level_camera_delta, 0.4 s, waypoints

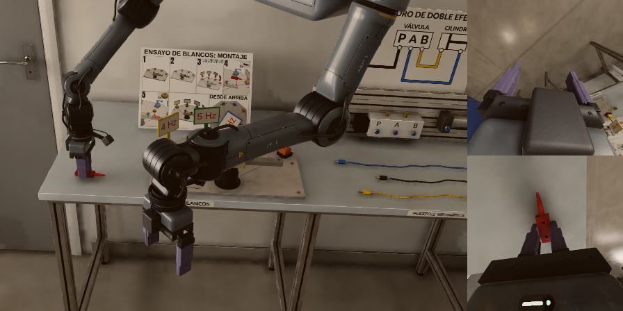R -401 896 1303, 0 100 0, -7 0 -100, 23. L -80 683 730, 0 100 0, -67 0 74, 94. Base. Camera 925, 4 53 85, 100 -7 0

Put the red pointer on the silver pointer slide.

R500451501500500500490 L500500500 B500500500
